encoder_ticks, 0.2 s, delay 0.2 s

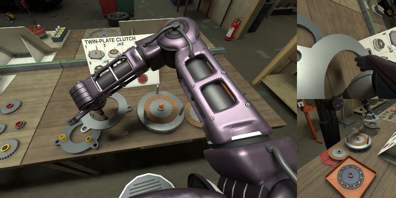R joints 103 2 -111 107 68 -74 84, 425 94 998, -9 -27 -96, 91 37 -19, 81, tips 22 -2 106, 15 115 88, -1 117 97, -15 109 95, -32 103 71. Torso joints 719. Base. Head -13 52. Camera 126 -17 1433, 60 -14 -79, -23 -97 0
3224,2073,780,3268,2825,1206,3001,81,22,-2,106,15,115,88,-1,117,97,-15,109,95,-32,103,71,719,0,0,2048,1897,2639

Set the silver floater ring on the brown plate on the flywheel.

3266,2131,741,3335,2827,1220,3052,81,24,-31,91,17,121,81,-4,125,90,-19,115,89,-32,103,71,718,0,0,2048,1897,2639
